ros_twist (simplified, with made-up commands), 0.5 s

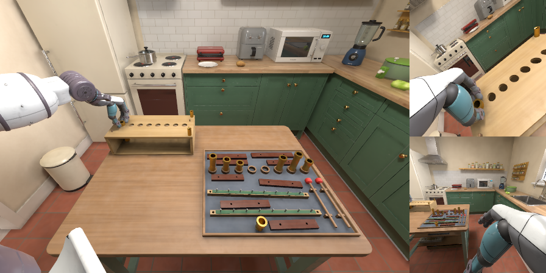R 401 -551 1152, -7 55 -83, 92 35 15, 119, tips 21 -13 152, 30 130 154, 6 130 155. L 462 806 939, 1 0 -100, -85 -53 -1, 23, tips 21 -36 153, 34 -79 154, 9 -81 155. Base. Head 40 38. Camera 211 56 1375, 60 51 -61, 65 -76 0

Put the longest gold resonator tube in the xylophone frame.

right_twist: {linear: {x: 0.000, y: 0.000, z: 0.000}, angular: {x: 0.00, y: 0.00, z: 0.00}}
right_gripper: {position: 0.119}
right_thumb: {thumb_x: 0.000, thumb_y: 0.000, thumb_z: 0.000}
right_index: {index_x: 0.000, index_y: 0.000, index_z: 0.000}
right_middle: {middle_x: 0.000, middle_y: 0.000, middle_z: 0.000}
left_twist: {linear: {x: 0.000, y: 0.000, z: 0.000}, angular: {x: 0.00, y: 0.00, z: 0.00}}
left_gripper: {position: 0.028}
left_thumb: {thumb_x: -0.001, thumb_y: 0.017, thumb_z: 0.004}
left_index: {index_x: 0.001, index_y: -0.011, index_z: 0.002}
left_middle: {middle_x: 0.000, middle_y: -0.013, middle_z: 0.005}
cmd_vel: {linear: {x: 0.000, y: 0.000}, angular: {z: 0.000}}
head: {pan: 0.00, tilt: 0.00}
